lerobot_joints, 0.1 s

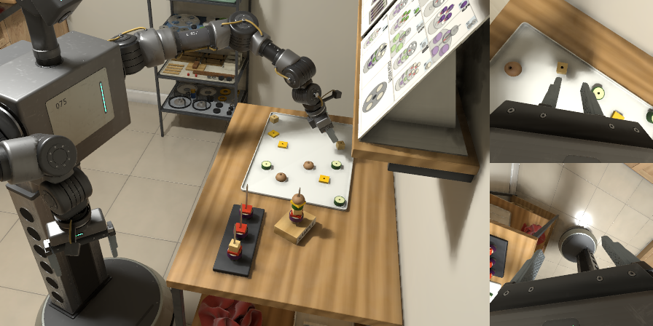R joints 131 47 -119 133 -73 21 -153, 402 -309 224, 0 0 -100, -57 -82 0, 110. L joints 99 54 -123 71 -48 -13 -37, 654 607 81, 44 31 -84, 58 -82 0, 37. Torso joints 780. Base. Camera 1005 -741 1053, -35 69 -63, 88 48 3
{"right_j1.pos": 130.7, "right_j2.pos": 47.0, "right_j3.pos": -118.9, "right_j4.pos": 132.7, "right_j5.pos": -73.5, "right_j6.pos": 21.2, "right_j7.pos": -153.3, "right_grip.pos": 100, "left_j1.pos": 99.2, "left_j2.pos": 54.2, "left_j3.pos": -122.9, "left_j4.pos": 70.9, "left_j5.pos": -47.9, "left_j6.pos": -13.3, "left_j7.pos": -37.0, "left_grip.pos": 34, "t1.pos": 779.5, "forward.pos": 0.0, "left.pos": 0.0, "turn_left.pos": 0.0}

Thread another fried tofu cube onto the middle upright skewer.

{"right_j1.pos": 130.7, "right_j2.pos": 47.1, "right_j3.pos": -118.9, "right_j4.pos": 132.6, "right_j5.pos": -73.5, "right_j6.pos": 21.2, "right_j7.pos": -153.4, "right_grip.pos": 100, "left_j1.pos": 95.0, "left_j2.pos": 50.6, "left_j3.pos": -122.9, "left_j4.pos": 56.5, "left_j5.pos": -44.5, "left_j6.pos": -6.1, "left_j7.pos": -41.6, "left_grip.pos": 34, "t1.pos": 779.5, "forward.pos": 0.0, "left.pos": 0.0, "turn_left.pos": 0.0}
